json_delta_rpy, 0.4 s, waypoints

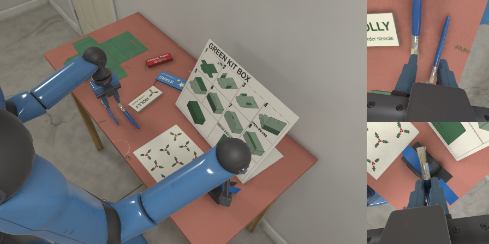R 478 -242 169, 21 24 -95, 83 -55 5, 12. L 383 264 63, 5 0 -100, -100 6 -5, 34. Camera 164 -470 919, 36 46 -81, 79 -61 0

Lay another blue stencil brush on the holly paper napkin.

{"right": {"position": {"x": -31.6, "y": 54.6, "z": -19.6}, "rotation": {"roll": -1.2, "pitch": 0.3, "yaw": 12.9}, "grip": 0.09}, "left": {"position": {"x": -7.0, "y": 5.1, "z": -4.1}, "rotation": {"roll": 0.3, "pitch": 1.9, "yaw": -0.1}, "grip": 0.47}}
